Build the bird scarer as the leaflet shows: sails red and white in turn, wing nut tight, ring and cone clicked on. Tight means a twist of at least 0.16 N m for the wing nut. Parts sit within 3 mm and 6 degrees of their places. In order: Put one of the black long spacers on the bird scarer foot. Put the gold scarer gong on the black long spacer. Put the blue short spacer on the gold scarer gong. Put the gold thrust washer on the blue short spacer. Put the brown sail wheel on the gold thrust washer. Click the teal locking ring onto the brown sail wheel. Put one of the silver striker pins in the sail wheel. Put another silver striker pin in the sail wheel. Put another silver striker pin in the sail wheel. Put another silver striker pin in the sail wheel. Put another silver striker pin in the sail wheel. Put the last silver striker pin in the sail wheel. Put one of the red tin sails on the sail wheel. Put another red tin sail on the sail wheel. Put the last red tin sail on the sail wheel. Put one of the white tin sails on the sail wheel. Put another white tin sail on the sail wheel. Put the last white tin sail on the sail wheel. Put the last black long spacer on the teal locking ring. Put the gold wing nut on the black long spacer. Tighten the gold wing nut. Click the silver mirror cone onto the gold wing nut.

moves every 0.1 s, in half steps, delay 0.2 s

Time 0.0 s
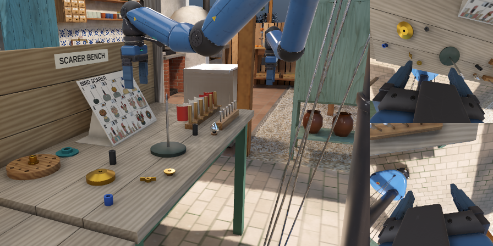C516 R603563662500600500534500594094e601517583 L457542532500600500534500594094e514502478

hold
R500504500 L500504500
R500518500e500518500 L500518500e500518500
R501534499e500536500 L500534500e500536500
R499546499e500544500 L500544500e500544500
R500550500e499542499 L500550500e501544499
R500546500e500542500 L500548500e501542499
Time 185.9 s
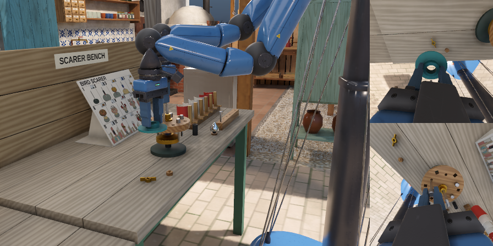C516 R478559545500600500436500576015e551495578 L474563486500600500560500580040e552517496

R501506502
R500508500
R501510497
R501510497
R500510500
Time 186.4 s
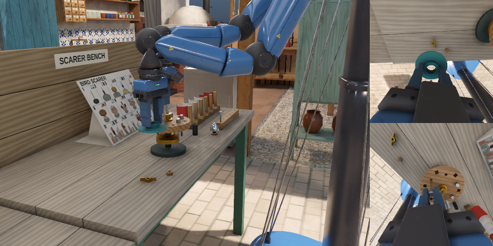C516 R478561546500600500436500576015e551495578 L474563486500600500560500580040e552517496

R501510502
R501510502
R501510502
R501510502
R500508500
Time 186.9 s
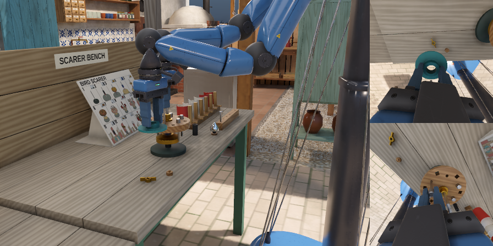C516 R478565545500600500436500576015e551495578 L474563486500600500560500580040e552517496

R500508500
R500508500
R500510500
R500510500
R501508502
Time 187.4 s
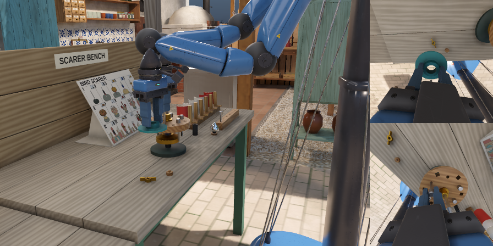C516 R478567546500600500436500576015e550494578 L474563486500600500560500580040e552517496

R501508502
R501510502
R501510502
R500510500
R500510500
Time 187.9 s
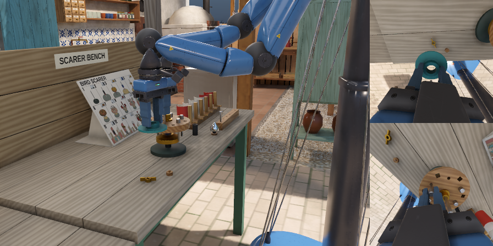C516 R478570546500600500436500576015e550494578 L474563486500600500560500580040e552517496

R500510500
R501510502
R500510500
R500510500
R500510500
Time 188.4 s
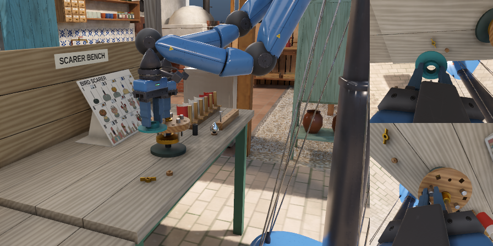C516 R478574546500600500436500576015e548492577 L474563486500600500560500580040e552517496

R502510499
R502510499
R502510499
R502508499
R503506501
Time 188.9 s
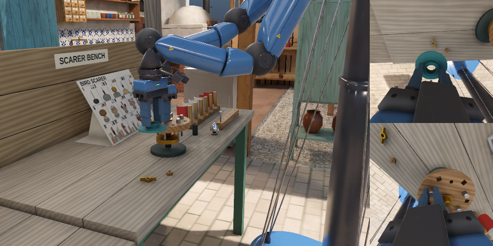C516 R478577545500600500436500576015e546489576 L474563486500600500560500580040e552517496

R501506502
hold
R500500500
R500500500
hold
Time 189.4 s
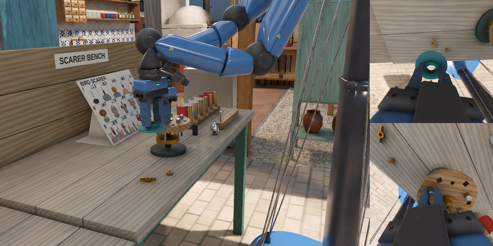C516 R479579545500600500436500576015e545487576 L474563486500600500560500580040e552517496

hold
R500500500500500500515
R500500500500500500514
hold
hold
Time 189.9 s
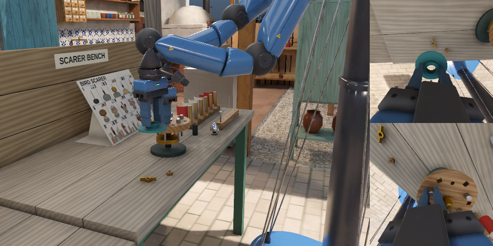C516 R478579545500600500436500576015e545486575 L474563486500600500560500580040e552517496

hold
hold
R501492502500500500506
R501476502
R503460501
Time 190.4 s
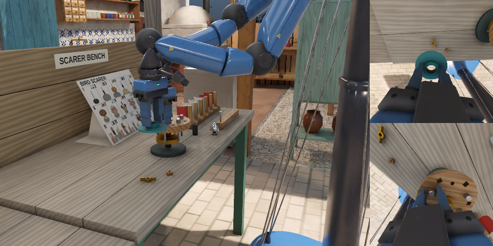C516 R478579545500600500436500576029e546488576 L474563486500600500560500580040e552517496

R507444500
R524446493500506500500
R552464484500518500500
R575482489500524500500
R587492506502526499500
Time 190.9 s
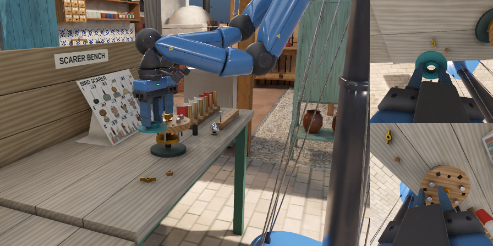C516 R482567545499600500439500579035e556501579 L474563486500600500560500580040e552517496

R578500529501528497500
R557508548499530498500
R544514564499528498500
R541514576500528500500
R542512582502528499500
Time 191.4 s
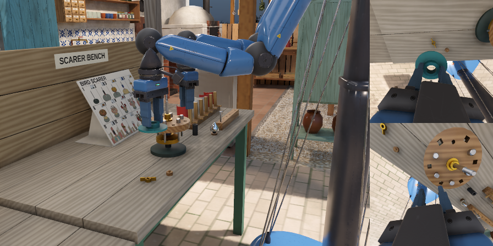C516 R501566552499600500461500592035e574516588 L474563486500600500560500580040e552517496

R543512587502526499500
R543512590500526500500
R543512587500526500500
R543510587502526499500
R541510588502526499500
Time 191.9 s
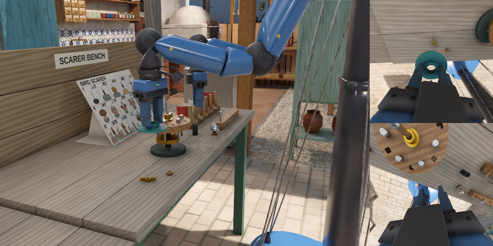C516 R512569576499600499486501599035e590523600 L474563486500600500560500580040e552517496

R540510586500526500500
R545512586500526500500
R549514588502526499500
R548514593502526499500
R545514593502526499500
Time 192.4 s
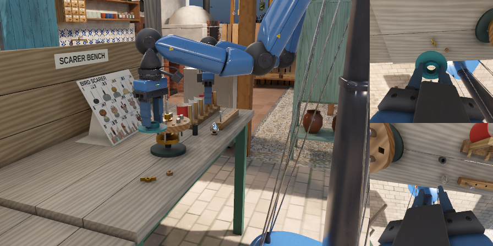C516 R524572600500600499512501599035e605526606 L474563486500600500560500580040e552517496

R539514588502526499500
R533518579503524501500
R533524569503522501500
R529534553502514499500
R520544532500506500500
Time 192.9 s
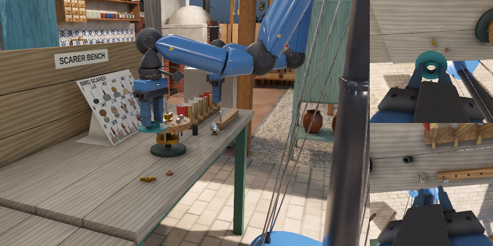C516 R535577624500600500535500594035e613527607 L474563486500600500560500580040e552517496

R511540516
R507526510
R503516505
R501510502
R500504500
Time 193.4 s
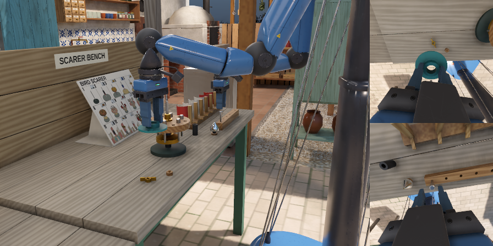C516 R539586631500600499540501592035e615527606 L474563486500600500560500580040e552517496

hold
hold
R500504500
R500508500
R498512501
R498516501
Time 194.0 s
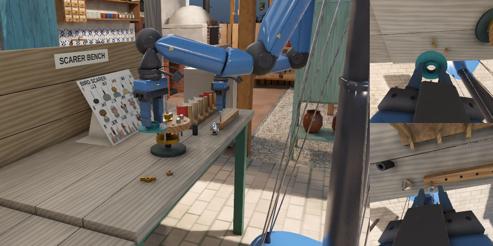C516 R539588631500600500540500592035e615527606 L474563486500600500560500580040e552517496

R498516501
R500514500
R500510500
hold
R502502499
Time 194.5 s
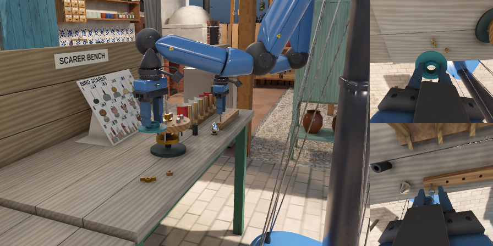C516 R539592631500600500540500592035e615527606 L474563486500600500560500580040e552517496

R502500499500500500473
hold
hold
hold
hold
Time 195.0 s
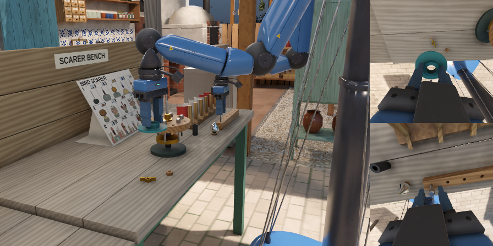C516 R539593631500600500540500592035e615527606 L474563486500600500560500580040e552517496

hold
hold
R501500502
hold
R500500500
hold
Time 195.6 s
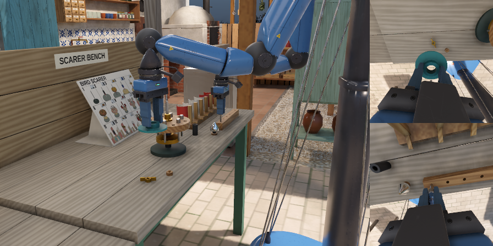C516 R539593631500600500540501592015e615527606 L474563486500600500560500580040e552517496

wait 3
R500502500
hold
hold
R499486498
R497468499
R498448501
R498434504
R497418502
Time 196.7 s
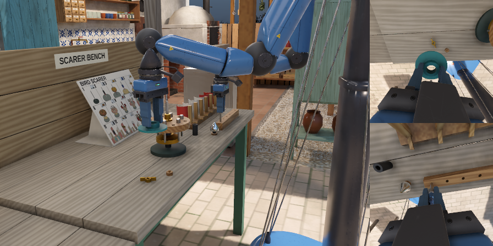C516 R539588631500600500540500592015e615527606 L474563486500600500560500580040e552518496

R493410497
R476420483502496499500
R453438467501494497500
R433464456499492498500
R421484453498490501500
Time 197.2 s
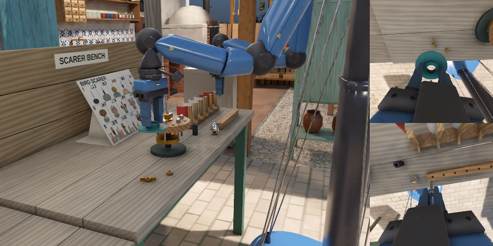C516 R535566629500600501538500592015e608527608 L474563486500600500560500580040e552517496

R419492449498490501500
R421492445500490500500
R420490444500490500500
R419486442498490501500
R421484438499488503500
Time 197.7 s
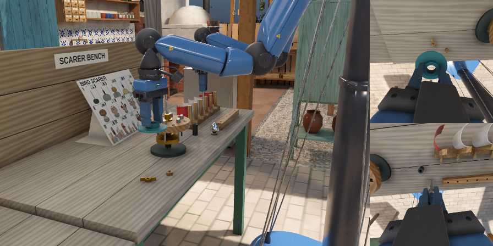C516 R513562615501600501530499596015e588523608 L474563486500600500560500580040e552517496

R427486436499490503500
R429488440498490501500
R429486442498490501500
R427484441500490500500
R428486438500490500500
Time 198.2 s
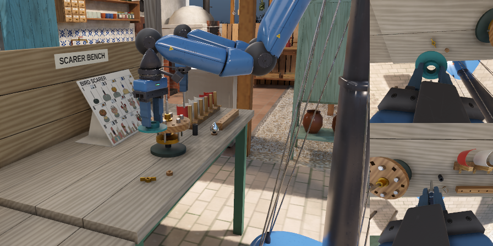C516 R492559597500600500520500598015e568515603 L474563486500600500560500580040e552517496

R430486434499488503500
R432486430499488503500
R442486423498488501500
R454488415498490501500
R470492407500490500500
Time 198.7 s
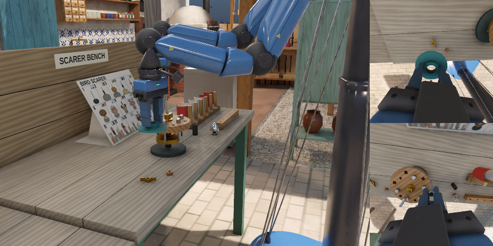C516 R473555578500600500509500600015e550499593 L474563486500600500560500580040e552517496

R483496405501490502500
R491508424499492503500
R496522452498496501500
R500524478
R502518496
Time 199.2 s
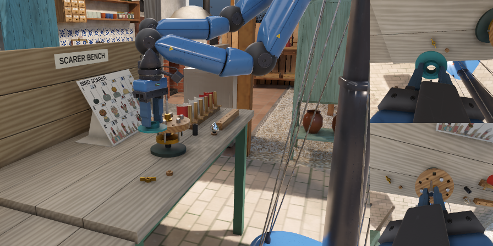C516 R467556555500600500501500600015e541484581 L474563486500600500560500580040e552517496

R502512503
R501504502
R503500501500498500500
hold
hold
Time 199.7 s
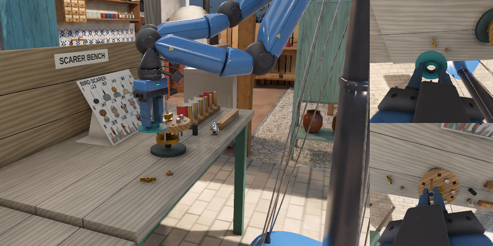C516 R467559554500600500500500600015e541484580 L474563487500600500560500580040e552517496

hold
R500500500
R501502502
R501504502
R501504502
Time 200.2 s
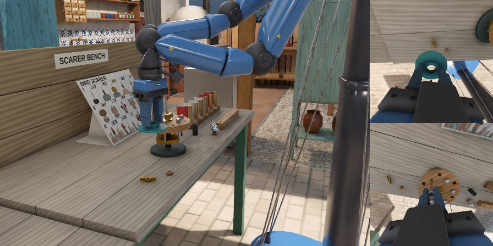C516 R467560554500600500500500600015e541484580 L474563486500600500560500580040e552517496

hold
hold
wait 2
R500500500
L500500500
R500500500 L500502500
